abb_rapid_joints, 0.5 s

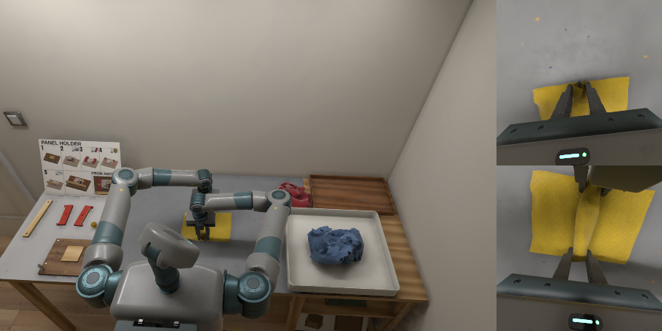R joints 81 17 -95 110 -101 86 -88, 496 4 14, 0 0 -100, 4 -100 0, 31. L joints 92 12 -109 83 -86 72 73, 637 3 15, 0 0 -100, 4 -100 0, 31. Torso joints 655. Base. Camera -354 -232 1349, 71 2 -70, 5 -100 2
T_ROB_R: MoveAbsJ [81.2,16.8,-94.8,110.3,-100.9,86.2,-88.2], vmax, fine, tool0;
T_ROB_R: g_MoveTo 30.7;
T_ROB_L: MoveAbsJ [92.5,11.7,-109.1,83.5,-85.5,71.6,73.3], vmax, fine, tool0;
T_ROB_L: g_MoveTo 31.3;
Set_torso [654.7];
Set_base [0.0,0.0,0.0];

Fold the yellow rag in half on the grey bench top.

T_ROB_R: MoveAbsJ [80.9,16.9,-95.0,110.2,-101.2,86.0,-88.4], vmax, fine, tool0;
T_ROB_R: g_MoveTo 23.7;
T_ROB_L: MoveAbsJ [92.1,11.7,-109.2,83.4,-85.7,71.3,73.2], vmax, fine, tool0;
T_ROB_L: g_MoveTo 24.2;
